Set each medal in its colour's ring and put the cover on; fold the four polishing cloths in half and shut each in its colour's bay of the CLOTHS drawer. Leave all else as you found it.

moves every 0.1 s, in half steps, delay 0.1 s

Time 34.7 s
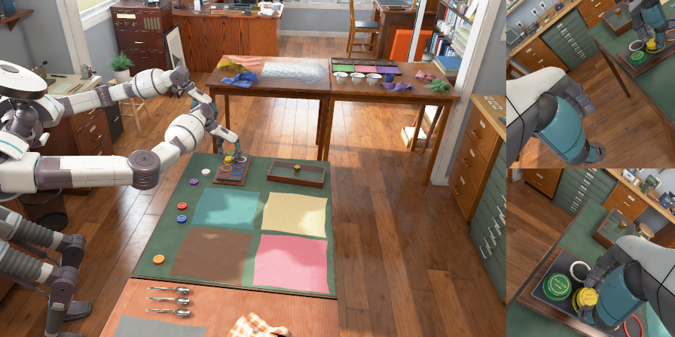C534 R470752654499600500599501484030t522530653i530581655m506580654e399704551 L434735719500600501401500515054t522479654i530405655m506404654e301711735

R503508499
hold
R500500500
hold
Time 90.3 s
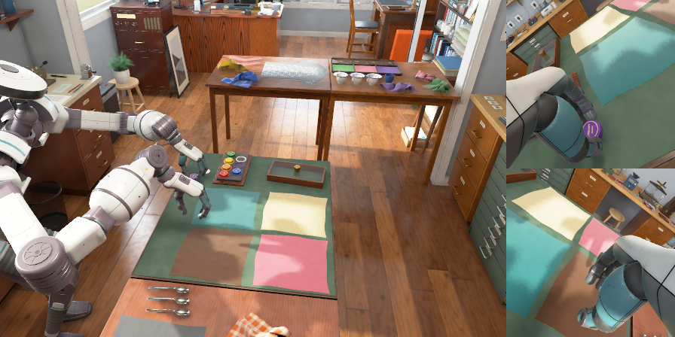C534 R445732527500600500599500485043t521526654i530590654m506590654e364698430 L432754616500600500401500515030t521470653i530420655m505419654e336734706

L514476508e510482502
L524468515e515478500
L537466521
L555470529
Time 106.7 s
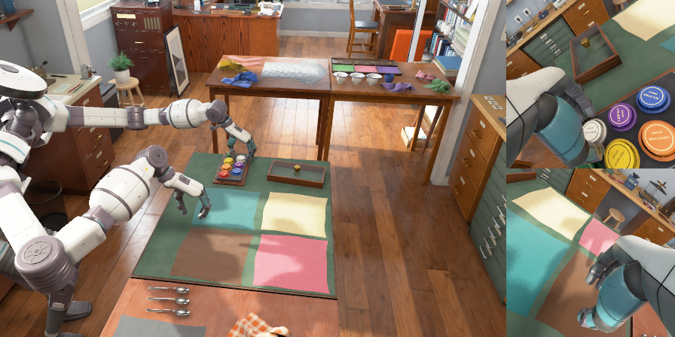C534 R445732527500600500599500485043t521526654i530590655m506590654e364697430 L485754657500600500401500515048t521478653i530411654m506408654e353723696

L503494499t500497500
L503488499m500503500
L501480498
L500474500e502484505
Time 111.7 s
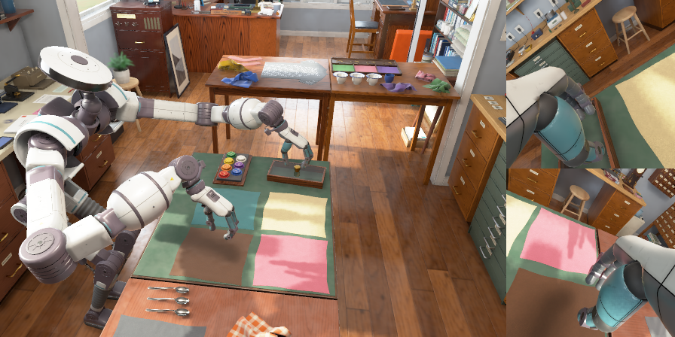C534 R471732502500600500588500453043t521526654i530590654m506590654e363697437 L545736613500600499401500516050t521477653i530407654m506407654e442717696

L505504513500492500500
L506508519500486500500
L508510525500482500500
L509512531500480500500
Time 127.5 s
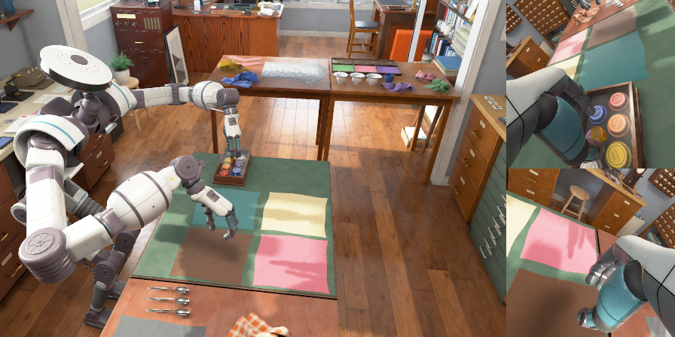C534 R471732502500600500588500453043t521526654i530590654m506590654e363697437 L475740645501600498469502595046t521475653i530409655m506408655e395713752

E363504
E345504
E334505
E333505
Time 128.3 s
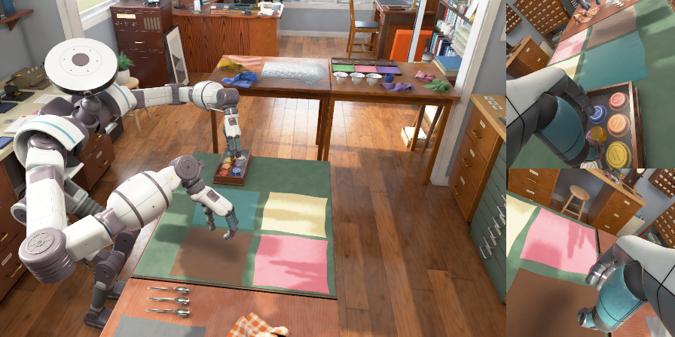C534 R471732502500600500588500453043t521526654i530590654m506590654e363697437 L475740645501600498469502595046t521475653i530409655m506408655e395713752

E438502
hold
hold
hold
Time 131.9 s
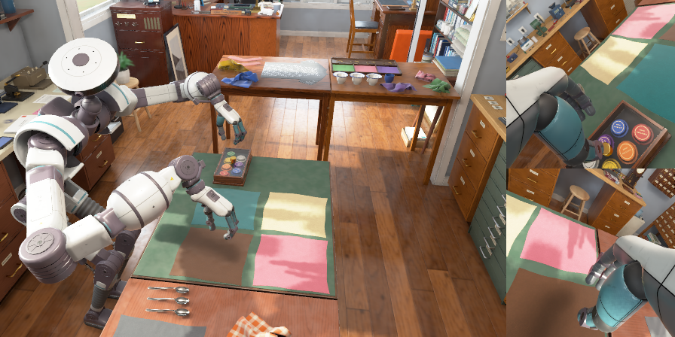C534 R471732502500600500588500453043t521526654i530590655m506590654e363697437 L473720639500600500412500548046t521475653i530409655m506408655e403708748

B501498482
B501496472
B501494463
B502493455
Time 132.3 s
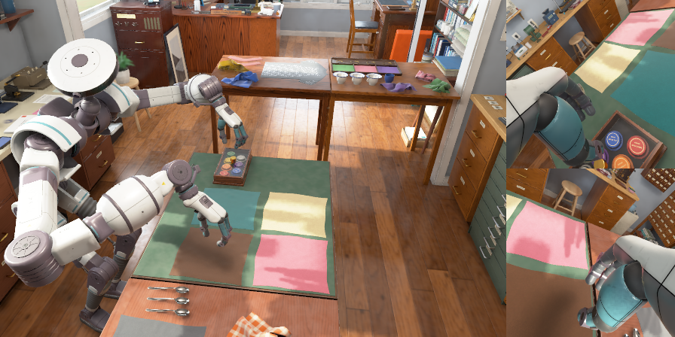C534 R465732492500600500585500448043t521526654i530590655m506590654e356697434 L475720628499600500415500553046t521475653i530409655m506408655e410708742

B502493446
B502492439
B502490433
B503489428
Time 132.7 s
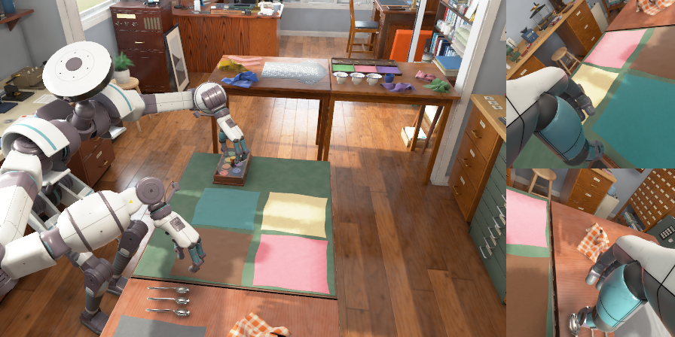C534 R445732464500600500576500435043t521526654i530590655m506590654e330697425 L477720597499600500425500566046t521475653i530409655m506408655e430708722

B503489423
B503489419
B503488417
B503488415
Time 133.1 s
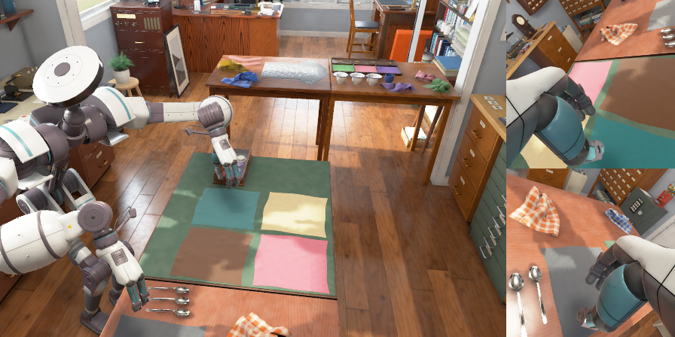C534 R410732430500600500559500419043t521526654i530590655m506590654e290697419 L471720553499600500442499582046t521475653i530409655m506408655e453708686

B502488415
B502488416
B503488419
B503489422
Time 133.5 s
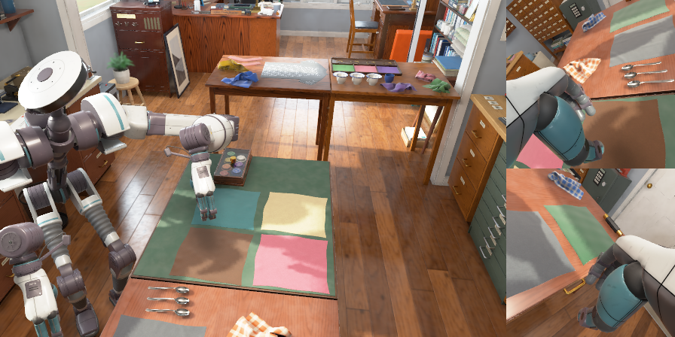C534 R364732404500600500537500407043t521526654i530590655m506590654e245697423 L454720508500600501464499593046t521475653i530409655m506408655e469708642

B503489427
B502490432
B502491438
B502493445
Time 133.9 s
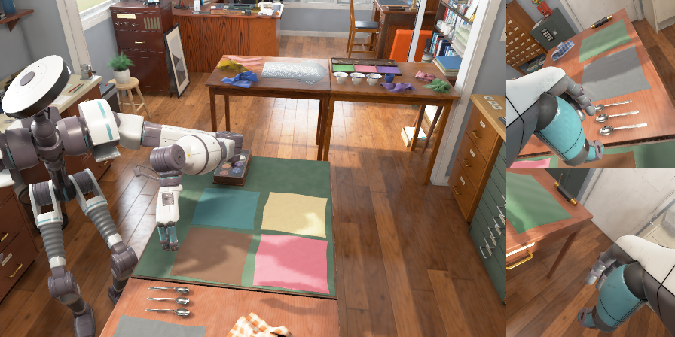C534 R322732392500600500517500401043t521526654i530590655m506590654e208697435 L431720474500600501484499599046t521475653i530409655m506408655e473708601

B502494453
B501494461
B501495470
B501497480
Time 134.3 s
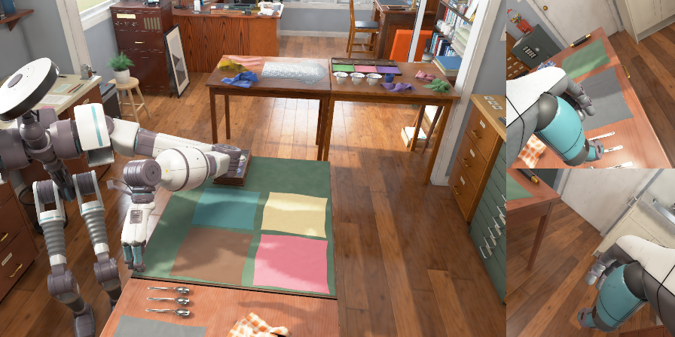C534 R294732389500600500504500400043t521526654i530590655m506590654e185697448 L413720456500600501497499600046t521475653i530409655m506408655e472708574

B501499490
hold
hold
hold
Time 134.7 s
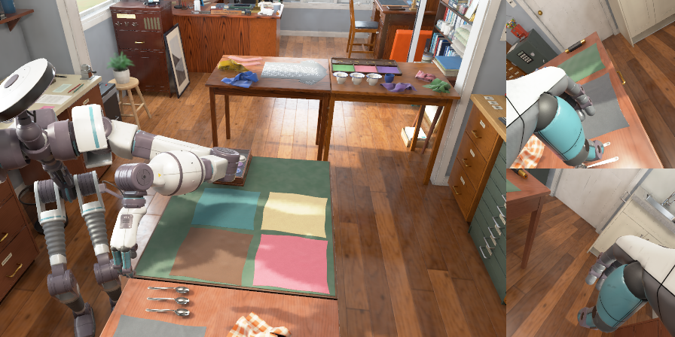C534 R289732388500600500501500400043t521526654i530590654m506590654e179697452 L409720453500600501500499600046t521475653i530409655m506408655e470708567

hold
hold
E508500
E528502
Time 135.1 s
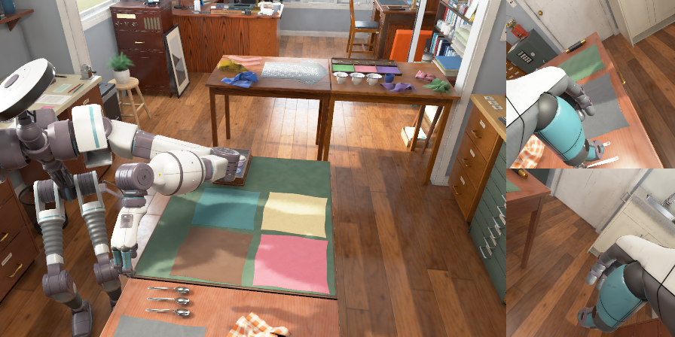C534 R288732388500600500501500400043t521526654i530590655m506590654e179697451 L409720453500600500500500600046t521475653i530409655m506408655e470708567

E558504
E591507
E620509
E642510
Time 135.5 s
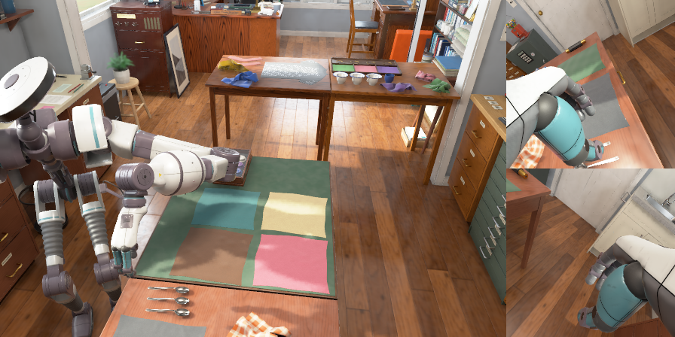C534 R288732388500600500501500400043t521526654i530590655m506590654e179697451 L409720453500600500500500600046t521475653i530409655m506408655e470708567

E656511
E659511
E652511
E635510
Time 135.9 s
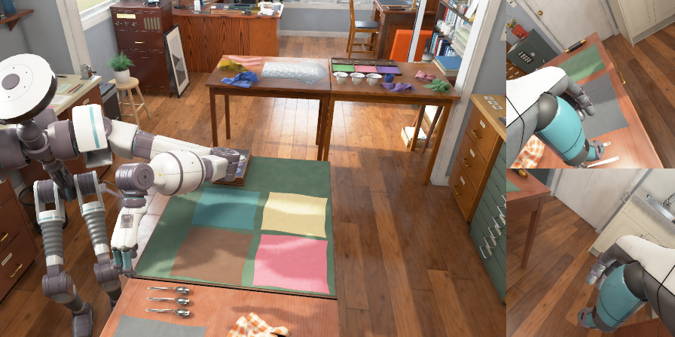C534 R288732388500600500501500400043t521526654i530590655m506590654e179697451 L409720453500600500500500600046t521475653i530409655m506408655e470708567

E609508
E577505
hold
hold
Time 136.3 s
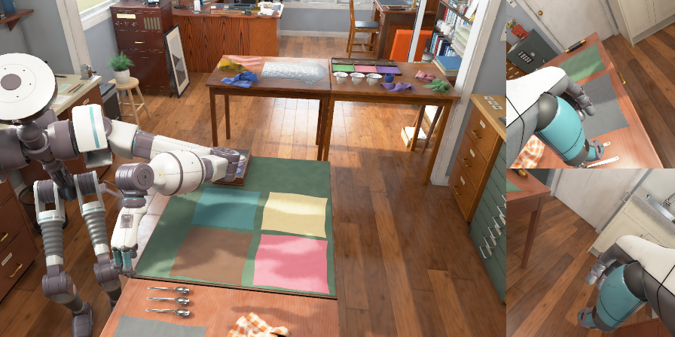C534 R288732388500600500501500400043t521526654i530590655m506590654e179697451 L409720453500600500500500600046t521475653i530409655m506408655e470708567

hold
hold
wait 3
R504504499499498497500t500504500i500498500m500497500
R511510500495494496500i500495500m500495500
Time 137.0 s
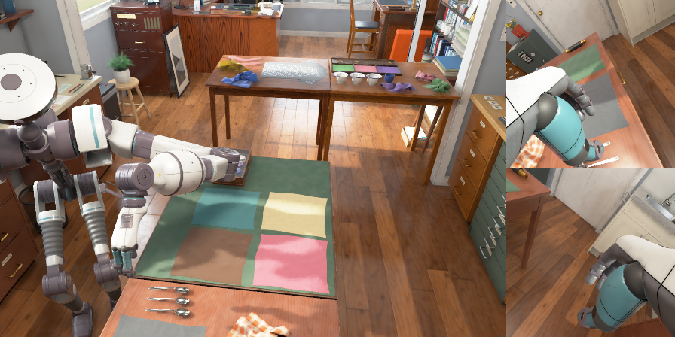C534 R288732388500600500501500400043t521526654i530590655m506590654e179697451 L409720453500600500500500600046t521475653i530409655m506408655e470708567

R515516501491490495500t500502499i499500500m499500500
R519518501488488491500t501505499i500497500m500499500
R524522498485484488500t500501500i500499500m500499500
R529528496484482486500t500502500m500498500
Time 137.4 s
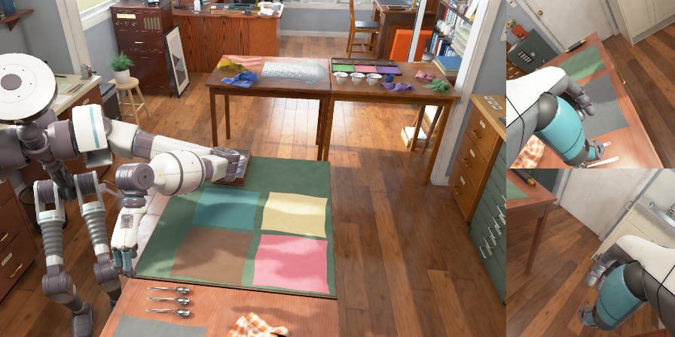C534 R292735388504600495507494400037t521530653i530588655m505588654e178699453 L409720453500600500500500600046t521475653i530409655m506408655e470708567

R531532496483478483500t500505499i500496499m500497499
R531534496479476482500t500499500i500499500m500499500
R531534496477476481500
R534532495477476481500
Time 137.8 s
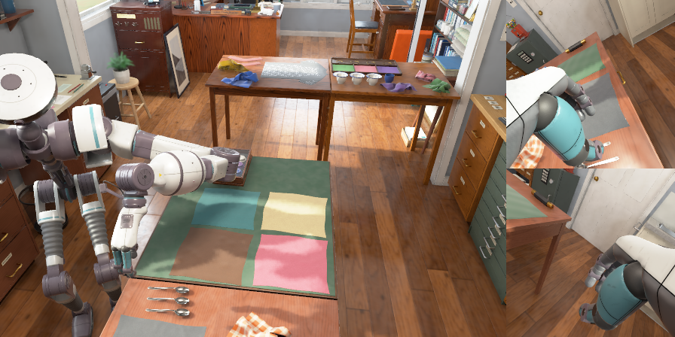C534 R298741387516597484521480404030t522534653i530584654m506585654e174703457 L409720453500600500500500600046t521475653i530409655m506408655e470708567

R536534496477474481500
R538538495477474481500
R538540495480474480500e492528516
R538538495480476480500e497532514
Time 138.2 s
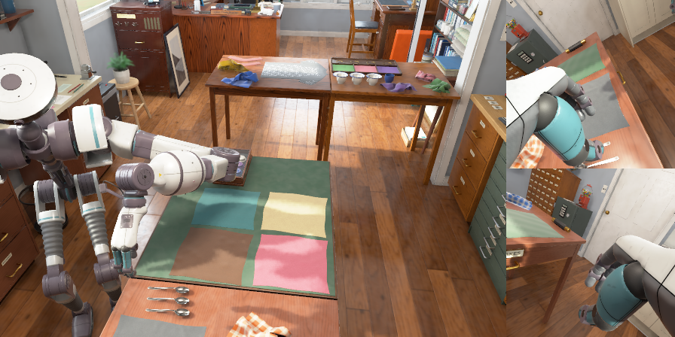C534 R307748385531591473534462414034t521531653i530585654m506585654e171709462 L409720453500600500500500600046t521475653i530409655m506408655e470708567

R538538495478476479500e502540513
R538540495477474481500
R538542495477474481500
R539538493477474481500
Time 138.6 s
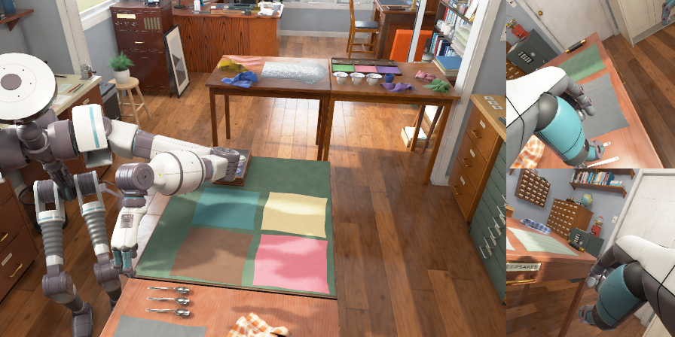C534 R315755384548581467543445428034t521531653i530585654m506585654e171716464 L409720453500600500500500600046t521475653i530409655m506408655e470708567

R540538495479474482500
R540538495480476480500
R540540495478476479500
R538544495477476481500
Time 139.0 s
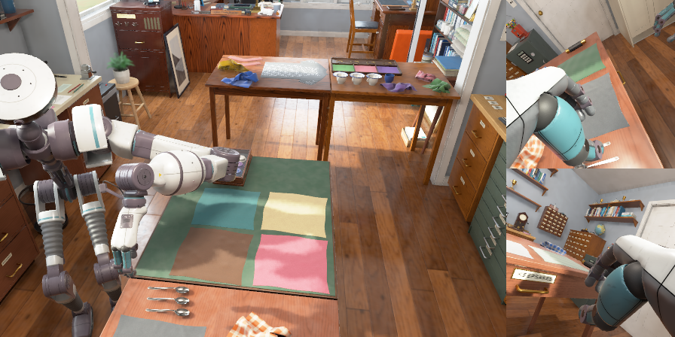C534 R325762383564569466546430446034t521531653i530585654m506585654e177734468 L409720453500600500500500600046t521475653i530409655m506408655e470708567

R539544493479476482500
R539544493479476482500
R541544492479476482500
R542544490479476482500
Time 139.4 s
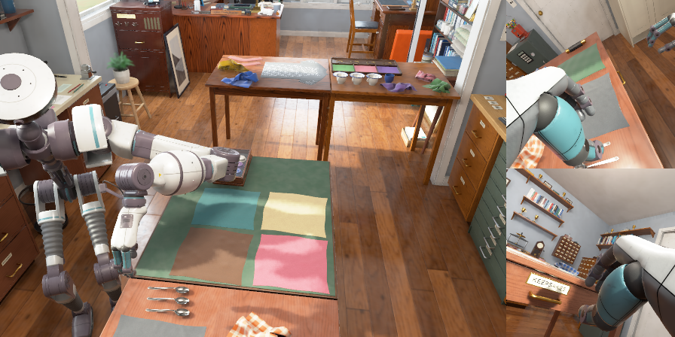C534 R333770382578554469545417467034t521531653i530585654m506585654e191760476 L409720453500600500500500600046t521475653i530409655m506408655e470708567

R545540489479476482500
R547538487479476482500
R553538489485480484500e603538486
R557538491492484487500
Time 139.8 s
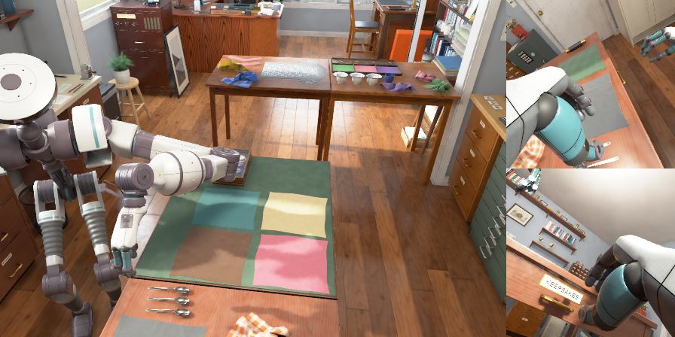C534 R343778380589539476537408488034t521531653i530585654m506585654e212774478 L409720453500600500500500600046t521475653i530409655m506408655e470708567

R557534489497488490500
R553528488499490491500
R546524491500494494500
R536520494499496496500
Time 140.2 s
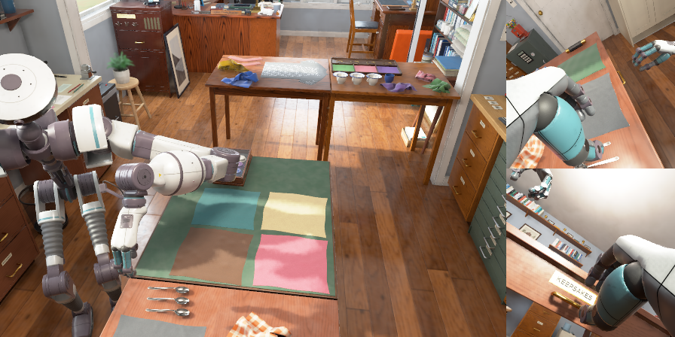C534 R354784378594530484529404495034t521531653i530585654m506585654e231778473 L409720453500600500500500600046t521475653i530409655m506408655e470708567

R525512496499496497500
R516510497
R509504499500498500500
hold
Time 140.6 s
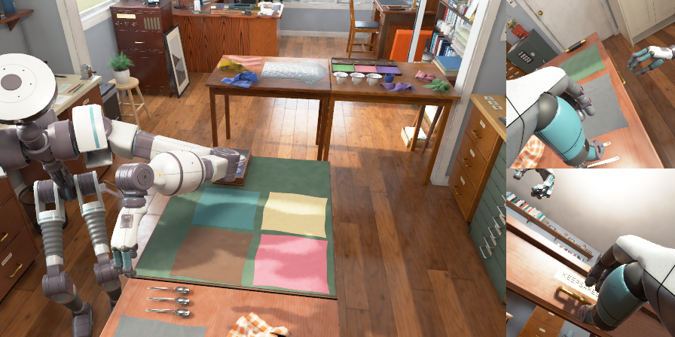C534 R360788378595527487527404497034t521531653i530585654m506585654e239777471 L409720453500600500500500600046t521475653i530409655m506408655e470708567

hold
hold
E493500
E474497
E445493
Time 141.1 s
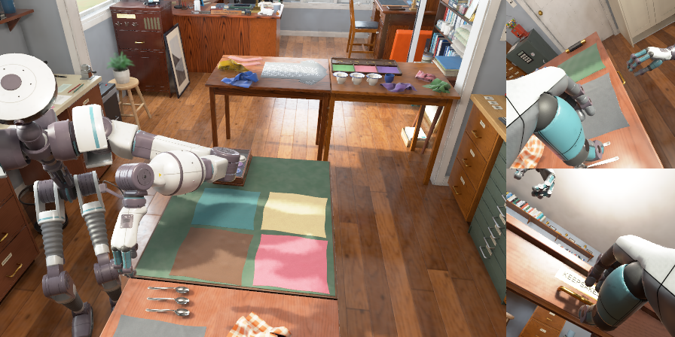C534 R361788378595527487527404497034t521531653i530585654m506585654e240777471 L409720453500600500500500600046t521475653i530409655m506408655e470708567

E413487
E383483
E360480
E345478
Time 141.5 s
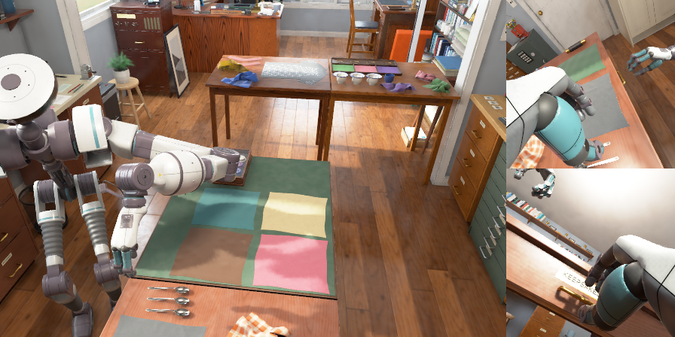C534 R361788378595527487527404497034t521531653i530585654m506585654e240777471 L409720453500600500500500600046t521475653i530409655m506408655e470708567

E341477
E347478
E363480
E388484
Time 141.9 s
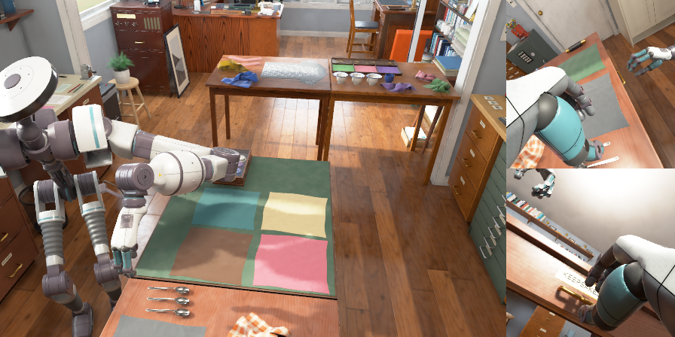C534 R361788378595527487527404497034t521531653i530585654m506585654e240777471 L409720453500600500500500600046t521475653i530409655m506408655e470708567

E420489
hold
hold
hold
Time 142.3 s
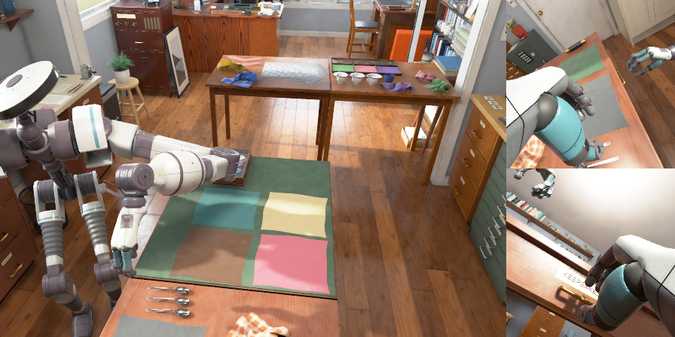C534 R361788378595527487527404497034t521531653i530585654m506585654e240777471 L409720453500600500500500600046t521475653i530409655m506408655e470708567

hold
hold
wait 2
R494500506500496500500
R487502513501492503500
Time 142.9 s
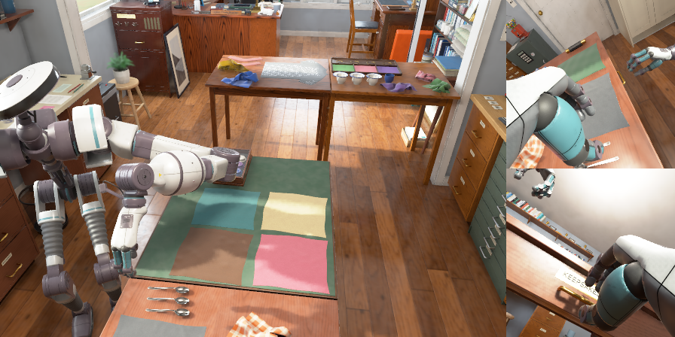C534 R361788378595527487527404497034t521531653i530585654m506585654e240777471 L409720453500600500500500600046t521475653i530409655m506408655e470708567

R482506522499488506500
R479508532498484508500
R474512540499480509500
R468516551500474512500
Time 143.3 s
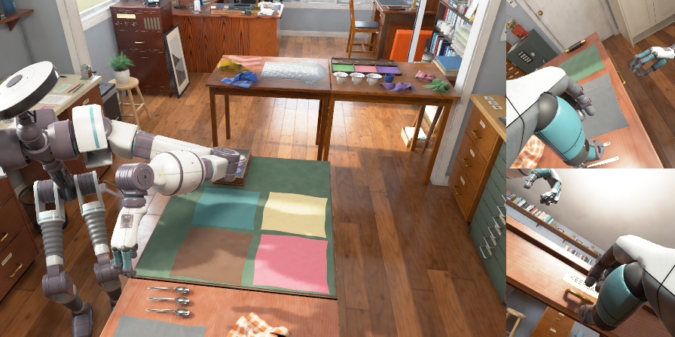C534 R357789382595530494530405500034t521531653i530585654m506585654e235776470 L409720453500600500500500600046t521475653i530409655m506408655e470708567

R464518558499470513500
R461518563499466513500
R464518562499468513500
R467514557499470513500
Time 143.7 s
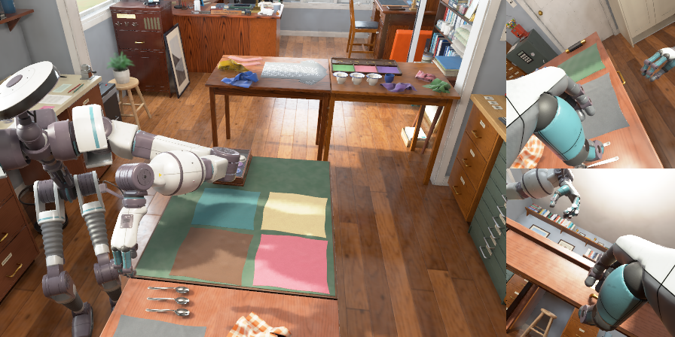C534 R350793395591539513538408507034t521531653i530585654m506585654e226772468 L409720453500600500500500600046t521475653i530409655m506408655e470708567

R472512548498474511500
R475510539499478509500
R479512532499482509500
R482508527500484507500
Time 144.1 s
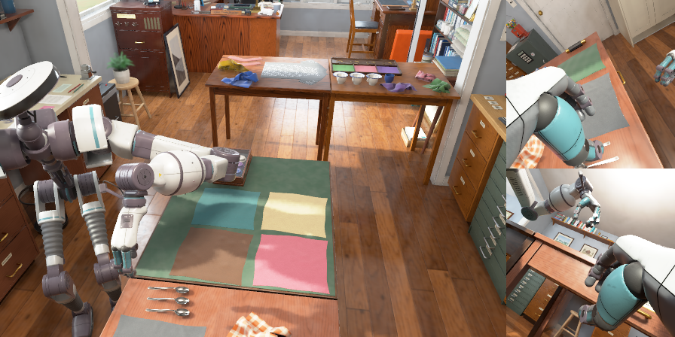C534 R344796406584546528543411515034t521531653i530585654m506585654e220768466 L409720453500600500500500600046t521475653i530409655m506408655e470708567

R488506521500488504500
R491502511499492502500
R497500505
hold
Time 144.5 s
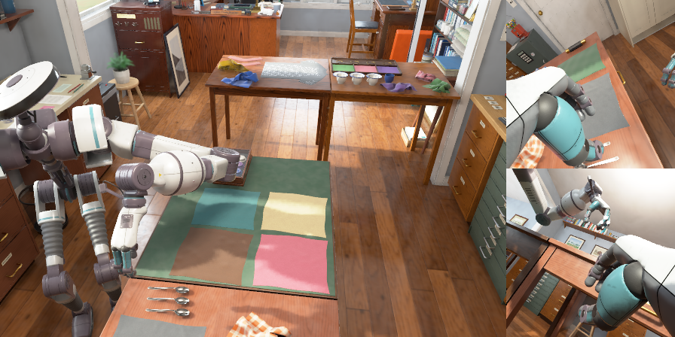C534 R341798411580549534545413520034t521531653i530585654m506585654e219766465 L409720453500600500500500600046t521475653i530409655m506408655e470708567

hold
hold
R496496500501504503500
R491490499500508504500
R484482500500512507500
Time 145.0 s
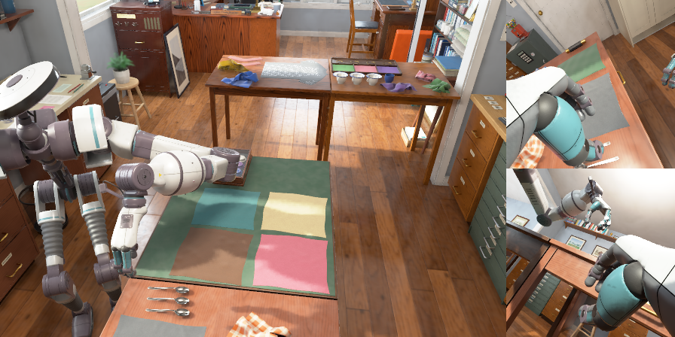C534 R340797411580549534546413519034t521531653i530585654m506585654e218766465 L409720453500600500500500600046t521475653i530409655m506408655e470708567

R482478503500516507500
R475472504499522509500
R469466505500526512500
R462458505499530513500
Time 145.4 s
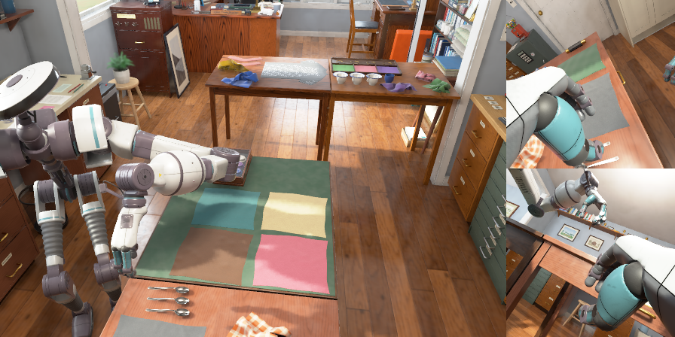C534 R337793411580554525553416514034t521531653i530585654m506585654e206764469 L409720453500600500500500600046t521475653i530409655m506408655e470708567

R459454506498532515500
R461454507500532516500
R462454505500534516500
R463456504498534515500
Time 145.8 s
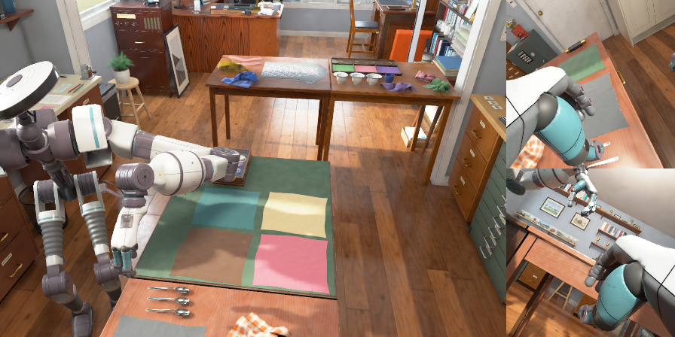C534 R329785411577564508564423501034t521531653i530585654m506585654e187754475 L409720453500600500500500600046t521475653i530409655m506408655e470708567

R461454503498534515500
R461452503498534515500
R464452502498532515500
R476466502500522512500
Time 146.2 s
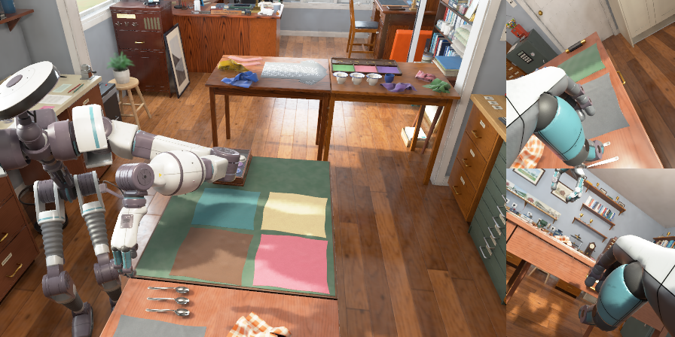C534 R320776411568573489571431485034t521531653i530585654m506585654e170737477 L409720453500600500500500600046t521475653i530409655m506408655e470708567

R488480500501510505500
R496488500502506504500e492470493
R496488500501504503500e493468491
R495488501500504504500e495458485
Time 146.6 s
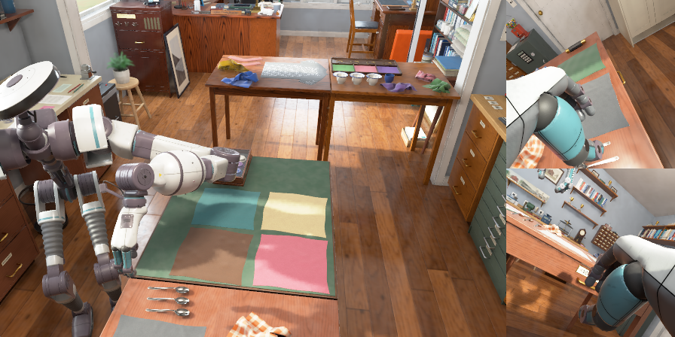C534 R317770411562577482573436476034t521531653i530585654m506585654e165723475 L409720453500600500500500600046t521475653i530409655m506408655e470708567

R495488501501504505500
R495488501502504504500
R496486500502504504500
R498490503502504504500
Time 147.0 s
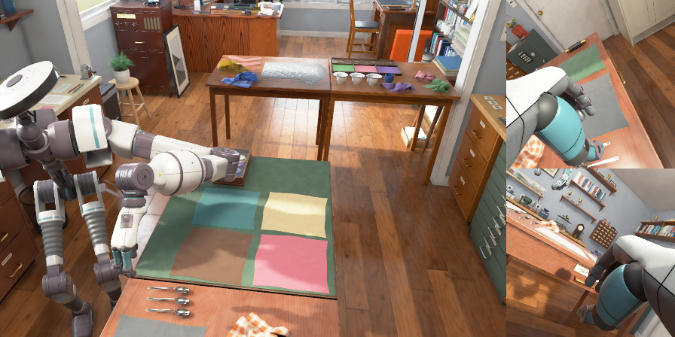C534 R316768411559578481574438473034t521531653i530585654m506585654e164714471 L409720453500600500500500600046t521475653i530409655m506408655e470708567

R494486499501506505500
R491488499501506505500
R494484499502506504500
R493486500504504505500
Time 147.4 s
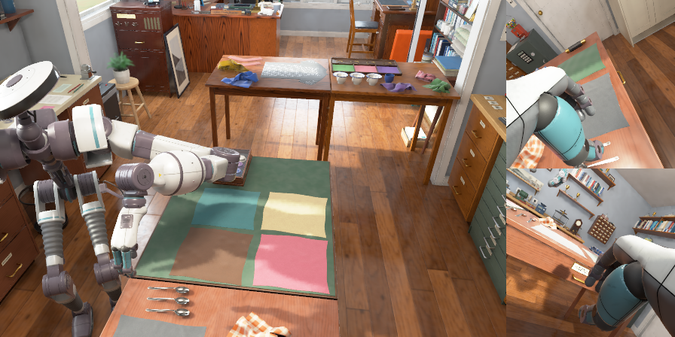C534 R315765411556580479574440470034t521531653i530585654m506585654e164701467 L409720453500600500500500600046t521475653i530409655m506408655e470708567

R491486499503504506500
R492484498503504506500
R494484499504504505500
R494486499504504505500
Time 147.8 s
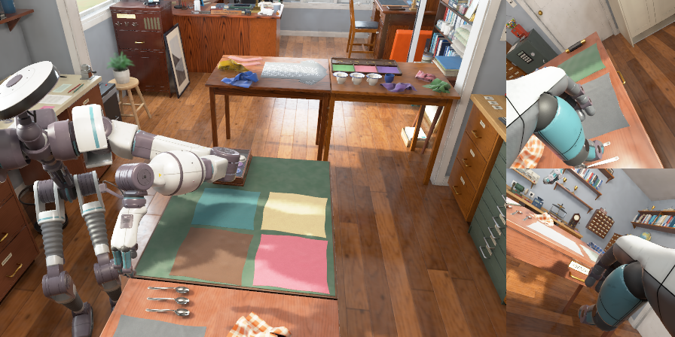C534 R313762411553582479575444466034t521531653i530585654m506585654e165690465 L409720453500600500500500600046t521475653i530409655m506408655e470708567

R493484500503504506500
R496484500503504506500
R494484499503504506500
R493482500505506508500e506454494
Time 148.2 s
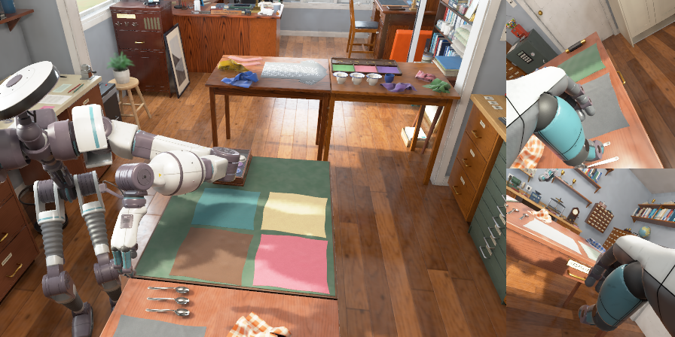C534 R311759411549585480576447462034t521531653i530585654m506585654e166681463 L409720453500600500500500600046t521475653i530409655m506408655e470708567

R491476499507508509500e511440497
R489472498506508510500e515428495
R488468497506508510500e512424500
R489466498507508511500e507436504
